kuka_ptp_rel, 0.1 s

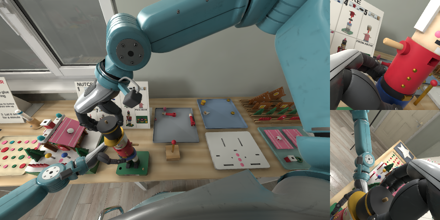R joints 126 15 -105 112 111 -38 11, 327 86 367, 0 0 -100, 14 99 0, 46, tips 14 14 124, 24 76 125, 6 75 125. L joints 17 60 -54 114 136 -17 -18, 330 94 154, -26 -90 -35, -96 28 0, 47, tips 15 -14 125, 24 -77 125, 6 -77 126. Torso joints 419. Base. Head -16 48. Camera 111 -22 624, 64 -18 -74, -28 -96 0

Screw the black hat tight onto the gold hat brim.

R: PTP_REL {A1 5.98, A2 -2.83, A3 -3.64, A4 2.02, A5 -4.57, A6 2.31, A7 15.43}
R: GRIP(31.7)
L: PTP_REL {A1 0.09, A2 0.00, A3 -0.10, A4 0.03, A5 -0.07, A6 0.07, A7 0.09}
L: GRIP(32.2)
